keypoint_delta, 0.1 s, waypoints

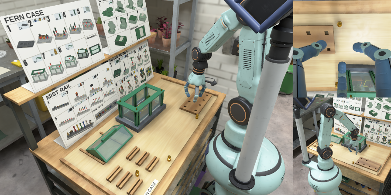R 262 657 958, -2 100 -1, -90 -2 -44, 54, tips 0 -42 147, 28 16 147, -26 15 147. Base. Camera 810, 0 57 82, 100 0 0

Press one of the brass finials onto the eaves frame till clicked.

R529570480479499488525501512t500515497i486492495m512493495 B500500500
